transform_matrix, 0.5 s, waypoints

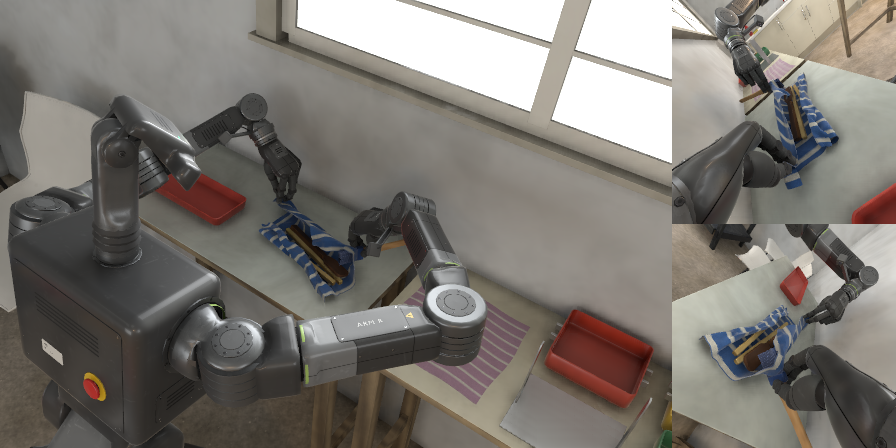R 576 -137 848, 24 0 -97, 5 100 1, 2, tips 25 51 121, 23 72 128, 7 64 127, -10 42 56, -22 42 51. L 617 147 838, 0 -8 -100, 11 99 -8, 0, tips 13 -45 124, 25 -51 126, 7 -55 127, -10 -43 56, -22 -42 51. Base. Camera -319 -608 1757, 65 41 -64, 58 -81 7
right matrix: -0.968 0.055 0.245 0.576 0.056 0.998 -0.001 -0.137 -0.244 0.013 -0.970 0.848; gripper: 0.002; thumb: 0.025 0.051 0.121; index: 0.023 0.072 0.128; middle: 0.007 0.064 0.127; ring: -0.010 0.042 0.056; little: -0.022 0.042 0.051
left matrix: -0.994 0.105 -0.005 0.617 0.105 0.991 -0.078 0.147 -0.004 -0.078 -0.997 0.838; gripper: 0.000; thumb: 0.013 -0.045 0.124; index: 0.025 -0.051 0.126; middle: 0.007 -0.055 0.127; ring: -0.010 -0.043 0.056; little: -0.022 -0.042 0.051
base: 0.000 0.000 0.000

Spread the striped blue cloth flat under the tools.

right matrix: -0.969 0.049 0.243 0.576 0.048 0.999 -0.009 -0.142 -0.243 0.003 -0.970 0.847; gripper: 0.000; thumb: 0.022 0.076 0.105; index: 0.022 0.054 0.124; middle: 0.006 0.057 0.125; ring: -0.010 0.043 0.056; little: -0.021 0.041 0.051
left matrix: -0.995 0.099 -0.004 0.618 0.099 0.993 -0.068 0.153 -0.003 -0.068 -0.998 0.838; thumb: 0.020 -0.083 0.101; index: 0.017 -0.028 0.114; middle: 0.004 -0.030 0.112; ring: -0.010 -0.042 0.056
